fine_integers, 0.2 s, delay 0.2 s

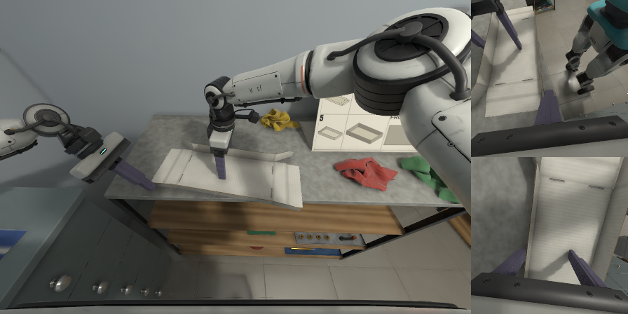R 509 35 908, -1 0 -100, -99 17 1, 99. L 405 259 929, -9 -52 -85, -98 19 -1, 0. Base. Head 0 49. Camera 148 0 1352, 66 0 -75, 0 -100 0
50946,3483,90817,20190,-23977,-127,9910,40464,25865,92913,17027,-20607,4949,0,0,0,0,-1,8477

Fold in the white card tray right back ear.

50715,3526,90177,20264,-23964,5,9978,43858,25387,92916,17061,-20616,4946,0,15,-4,0,29,8466
